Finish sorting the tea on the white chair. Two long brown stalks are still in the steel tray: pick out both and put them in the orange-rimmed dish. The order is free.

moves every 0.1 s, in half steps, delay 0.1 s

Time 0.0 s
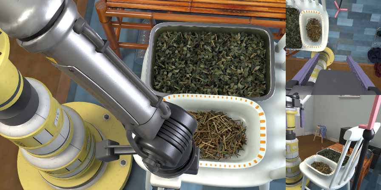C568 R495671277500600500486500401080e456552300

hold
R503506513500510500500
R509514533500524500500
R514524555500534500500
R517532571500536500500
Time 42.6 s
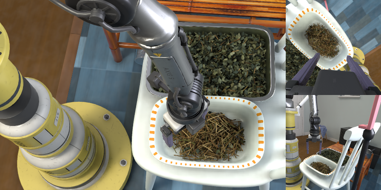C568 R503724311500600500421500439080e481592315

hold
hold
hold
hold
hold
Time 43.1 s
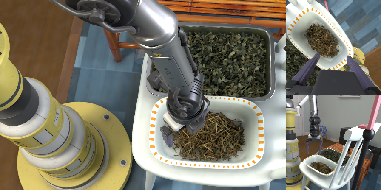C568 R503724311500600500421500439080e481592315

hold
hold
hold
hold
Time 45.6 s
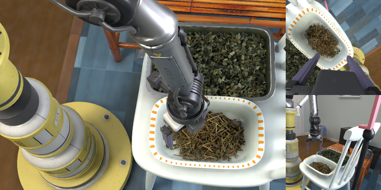C568 R503724311500600500421500439080e481592315

hold
hold
hold
hold
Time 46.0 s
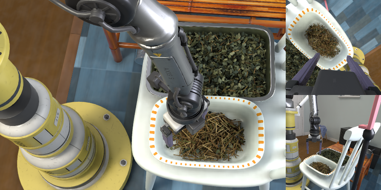C568 R503724311500600500421500439080e481592315

hold
hold
hold
hold
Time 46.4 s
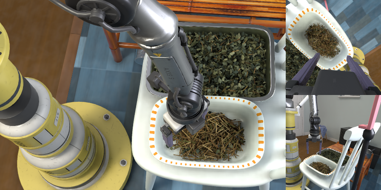C568 R503724311500600500421500439080e481592315

hold
hold
hold
hold
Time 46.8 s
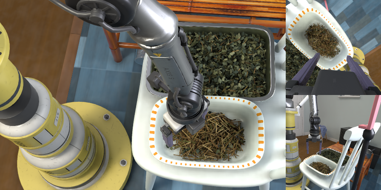C568 R503724311500600500421500439080e481592315

hold
hold
hold
hold
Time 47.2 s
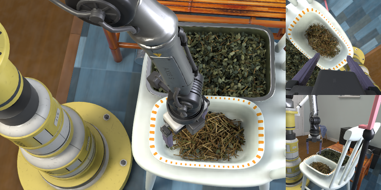C568 R503724311500600500421500439080e481592315

hold
hold
hold
hold
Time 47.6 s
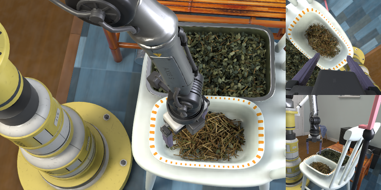C568 R503724311500600500421500439080e481592315

hold
hold
hold
hold
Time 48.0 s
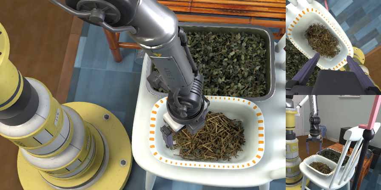C568 R503724311500600500421500439080e481592315

hold
hold
hold
hold
